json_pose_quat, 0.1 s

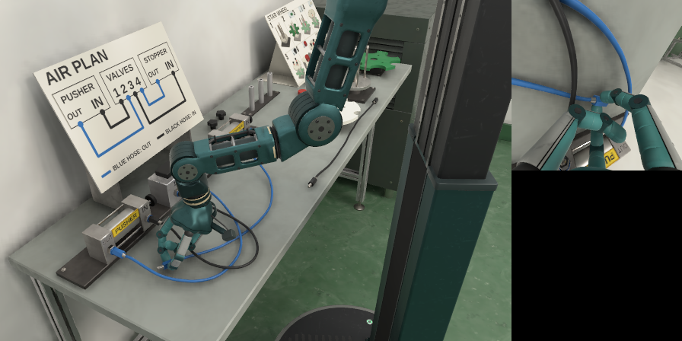R 456 118 836, 42 34 -84, 66 53 54, 22, tips 0 29 104, 13 7 150, -12 7 150. Base. Camera 210 793 1534, 7 -83 -56, -100 -6 -3
{"arm": {"position": [0.456, 0.118, 0.836], "rotation": [0.122, 0.416, 0.865, 0.253], "gripper": 0.022, "thumb": [0.000, 0.029, 0.104], "index": [0.013, 0.007, 0.150], "middle": [-0.012, 0.007, 0.150]}, "base": [0.000, 0.000, 0.000]}

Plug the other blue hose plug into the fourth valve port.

{"arm": {"position": [0.452, 0.105, 0.870], "rotation": [0.138, 0.431, 0.849, 0.274], "gripper": 0.007, "thumb": [0.000, 0.029, 0.105], "index": [-0.004, -0.002, 0.139], "middle": [0.004, -0.002, 0.140]}}
